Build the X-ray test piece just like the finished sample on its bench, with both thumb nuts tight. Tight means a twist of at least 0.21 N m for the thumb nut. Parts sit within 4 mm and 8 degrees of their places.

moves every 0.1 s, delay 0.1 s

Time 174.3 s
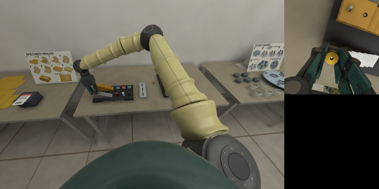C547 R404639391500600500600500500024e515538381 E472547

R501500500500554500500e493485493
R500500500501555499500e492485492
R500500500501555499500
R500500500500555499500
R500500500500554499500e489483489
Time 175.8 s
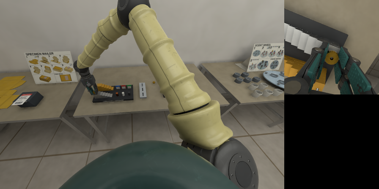C547 R404640391499600500400499495024e495510360 E472547

R500500499500557499500
R500500499500557499500e474487472
R500500499500556499500
R500500499500548499500e478492476
R500500499500536499515
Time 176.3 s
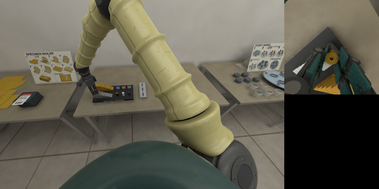C547 R404640391499600500447500585024e482502347 E472547

R500500499500521499513
R500499500
hold
R501499500500498500500
R501500500500484500500
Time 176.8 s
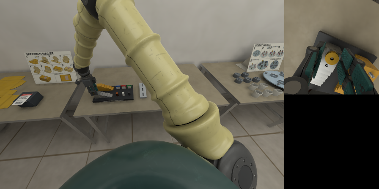C547 R404640391500600500480500598037e478501342 E472547

R500500500500466500500e515506518
R500500500500453500500
R500501501500446500500e524512528
R500501500500443500500
R499500500500443500500e524515527
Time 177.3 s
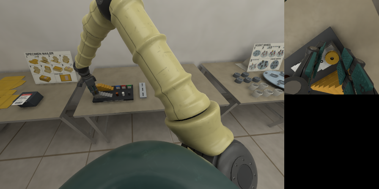C547 R404640391500600500425500566037e486504350 E472547

R500499499500443500500
R500499499500443500500e523518525
R500500499500443500500
R500500500500443500500
R500500500500443500500e519521521
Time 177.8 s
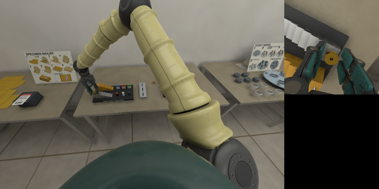C547 R404639391500600500406500466037e498512364 E472547

R500500500500443500500
R500501500500444500500
R500501499500444500500e514521516
R500500499500445500500
R500500500500446500500e512520513
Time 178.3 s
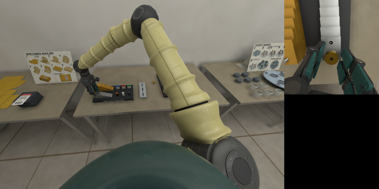C547 R404640391500600500484500401037e507523373 E472547

R500500500500446500500
R500501500500445500500e509518510
R500501500500446500500
R500500499500447500500e508517509
R500499499500447500500
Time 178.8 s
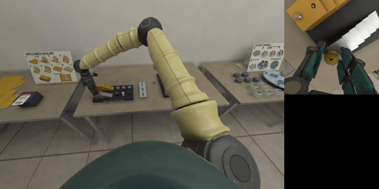C547 R404640391500600500575500434037e513532379 E472547

R500500500500448500500e507516507
R499501500500448500500
R499500500500448500500e505515506
R500499500500448500500
R501500500500448500500e505513505
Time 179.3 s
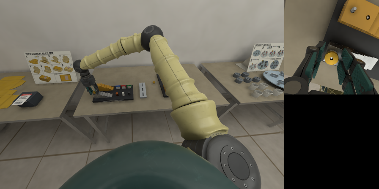C547 R404640391500600500597500525037e516540382 E472547

R500500500500448500500
R500501499500455500500e503513504
R499500499500464500500
R500501499500478500500
R500500500500491500500
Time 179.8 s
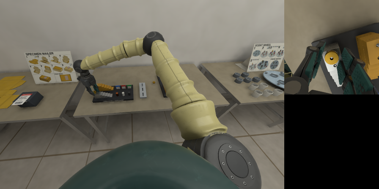C547 R404640391500600500540500592037e518546384 E472547

hold
hold
R500500500500501500463
hold
hold
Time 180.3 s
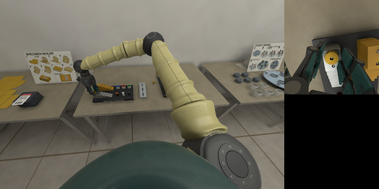C547 R404640391500600500537500593025e519546384 E472547

hold
R500499499500501500500
R500499499500514500500
R500499499500531500500e497494498
R500499499500544500500
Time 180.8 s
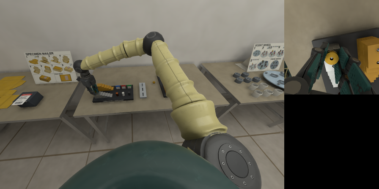C547 R404640391500600500544500590024e518546384 E472547

R500499500500550500500e496491497
R500499500500552500500
R500499500500552500500e494487495
R500499500500552500500e495488495
R500499500500552500500
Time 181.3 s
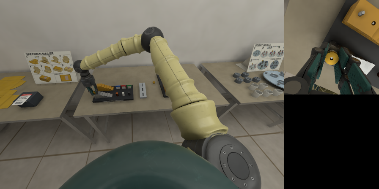C547 R404640391500600500598500521024e516540382 E472547

R500499500500553500500e494486494
R500499500500554500500
R501499500500554500500e493484493
R501499500500554500500
R501499500500555499500e491484491
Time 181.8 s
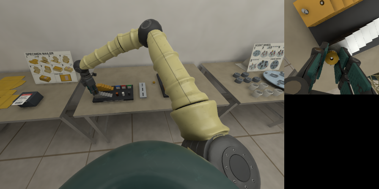C547 R404640391500600500571500430024e513533379 E472547

R501499500500555499500
R501499500500555499500e489482488
R501499500500555499500
R501499500500555499500e486481486
R501500500500556499500
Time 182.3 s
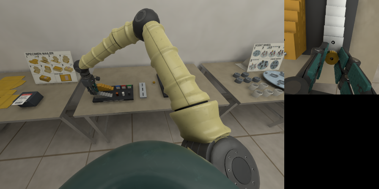C547 R404640391499600500477500403024e507523373 E472547

R501500500500557499500e484481484
R501500499500558499500
R501500499500557499500
R501499499500546499500e485485483
R501499499500531500500
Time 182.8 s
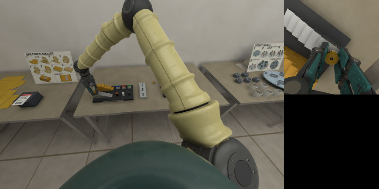C547 R404640391500600500405500470024e498513364 E472547

R501499499500522500500
R500500500500491500500
hold
hold
hold
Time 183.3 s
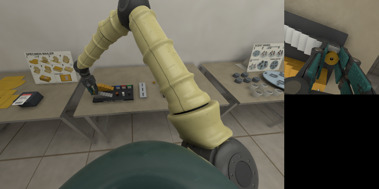C547 R404640391500600500401500487025e496511362 E472547

hold
R500500500500499500515
R500498500501499500524
R500490500
R501478501500498500500e511491500
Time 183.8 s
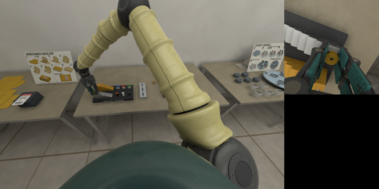C547 R404640391500600500401500486024e496511362 E472547

R507463504500493501500
R515455507500487501500
R529473511500483500500
R540494517500482499500e540498514
R549507522500480499500e547504519
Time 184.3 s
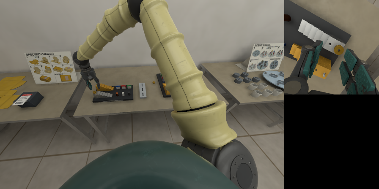C547 R413626395499600501406499467049e513504365 E472547

R556510523500477499500e551508520
R560510523500475500500e555509518
R561510523500474500500e558510516
R561510524500473499500e559512514
R562511525500472499500e558515512
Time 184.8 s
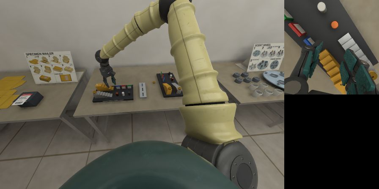C547 R444631407499600501430500429048e543509373 E472547

R561511525500471499500e557517509
R560511524500471499500e556518506
R559511524500471499500e556519503
R559511525500471500500e554520501
R560510525500472500500e552520498
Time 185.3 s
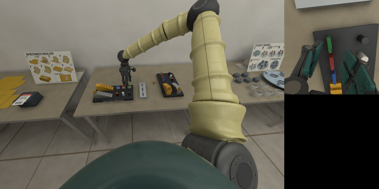C547 R474636419499600500471500404049e568517376 E472547

R560511525501473499500e550521496
R558512524501474499500e546521495
R556512524500475499500e543521494
R557511524500477499500e540520492
R557510524500479499500e539520490
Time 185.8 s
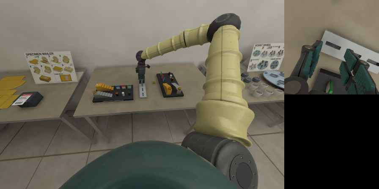C547 R506643432499600500521500402049e595529373 E472547

R554508522501483500500
R548507520501486500500
R534505514500491499500
R521504508500495499500
R509501504
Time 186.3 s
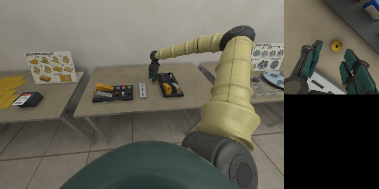C547 R532647443499600500548500412048e611537368 E472547

hold
R499499499
hold
hold
hold
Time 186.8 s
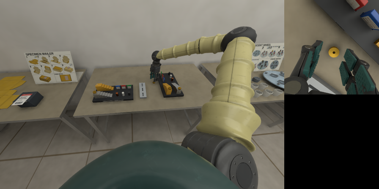C547 R535648444499600500550500413049e613538368 E472547

R500504496e503505500
R501510494
R502517495
R501520498
R499516500
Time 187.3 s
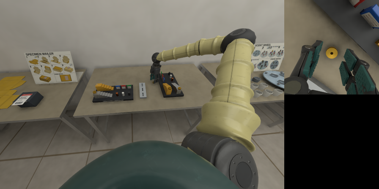C547 R535652442500600500550500413049e613540368 E472547

R499510500500500500467
R500504499
R500501499
hold
hold
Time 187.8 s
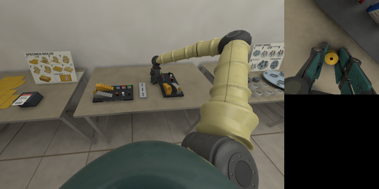C547 R535657442500600500550500413025e612542369 E472547

hold
R499498499
R497490499500497500500
R493481498500495500500
R477476494500490499500e493491501
R462476490500486499500
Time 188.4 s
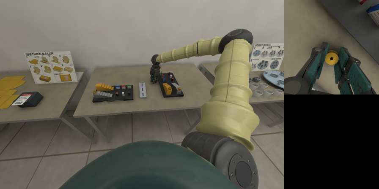C547 R534654442499600500553501415024e612540368 E472547

R455482490500486500500
R454488489500486500500
R449491487500483500500e468493512
R441491486500479500500e463496514
R437489486500476500500e459495514
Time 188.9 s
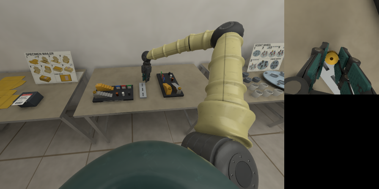C547 R508645436500600500577500436024e594534375 E472547

R436487486500474501500e457493512
R436487484500473501500e456495511
R435488482500472501500e455498510
R436489483500472500500e454499509
R436489485500472500500e453502508
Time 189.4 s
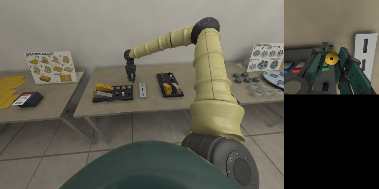C547 R477639429500600500597500475024e575532381 E472547

R437489485500473501500e453502506
R438489485500473501500e453502504
R438490485501474500500e452503502
R436491485501475500500e449506501
R436491485500476501500e448507499
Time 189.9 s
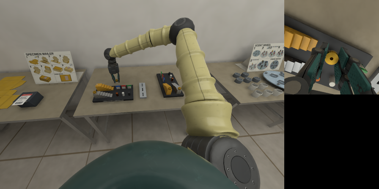C547 R439633421501600500595499530024e543534384 E472547

R438490486500478501500e449508497
R442491487500481501500
R447493490501484501500
R457499492501488500500
R468505493500491500500
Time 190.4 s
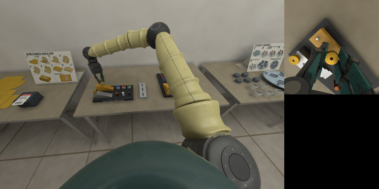C547 R408629415500600500578500562024e517538381 E472547

R483508496500495501500e486511499
R495509499500498501500
R501506500
hold
hold
